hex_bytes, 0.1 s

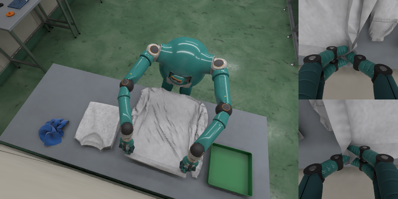R -140 1130 221, -9 94 -33, 96 0 -28, 0, tips 0 -5 142, 12 8 145, -12 8 144. L 238 1130 106, -10 94 -32, 96 0 -28, 0, tips 0 5 143, 12 -8 146, -12 -6 145. Base. Camera 1218, 1 88 47, 100 -1 0

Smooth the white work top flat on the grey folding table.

800800800800800800FFF800800800800800800800800800800800800800800800FFF800800800800800800800800800800800800
